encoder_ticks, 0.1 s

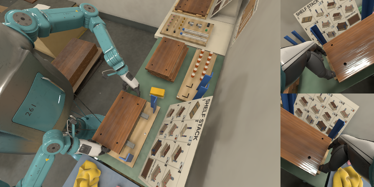R joints 10 27 -48 137 -9 -96 76, 344 -113 102, 7 23 -97, 94 -33 -1, 45, tips 10 6 124, 12 89 125, 6 44 74. L joints 54 58 -75 115 44 -46 52, 443 176 101, -9 -22 -97, -95 31 1, 44, tips 10 -7 124, 12 -88 125, 6 -44 73. Torso joints 362. Base. Camera 583 -166 808, -12 44 -89, 99 13 -6
2161,2360,1502,3603,1941,956,2912,45,10,6,124,12,89,125,6,44,74,2658,2703,1199,3361,2544,1521,2640,44,10,-7,124,12,-88,125,6,-44,73,362,0,0,2048

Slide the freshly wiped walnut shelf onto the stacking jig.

2162,2361,1510,3582,1959,983,2912,46,15,6,124,15,88,125,6,44,74,2659,2681,1194,3340,2554,1523,2632,46,15,-6,124,15,-89,125,6,-44,72,363,0,0,2048
